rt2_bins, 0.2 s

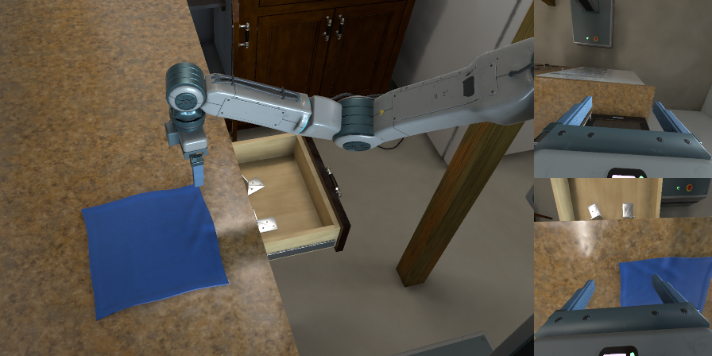R 629 -505 274, 0 0 -100, -6 100 0, 102. L 451 378 524, 0 0 -100, 0 100 0, 110. Camera 722 227 1143, -21 -59 -78, -96 27 6

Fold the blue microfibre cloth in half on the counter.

0 129 127 107 127 127 128 110 128 128 128 128 128 128 0
